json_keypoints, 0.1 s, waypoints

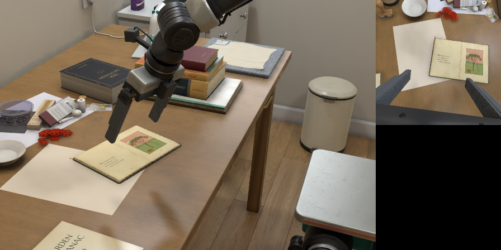R 635 345 897, 40 -9 -91, -30 -95 -4, 128. Camera 192 1246 1445, 29 -83 -48, -94 -35 3
{"arm": {"points": [587.3, 355.8, 1007.0, 657.5, 415.2, 900.1, 612.7, 274.3, 894.8]}}

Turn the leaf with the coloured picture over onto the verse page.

{"done": true}
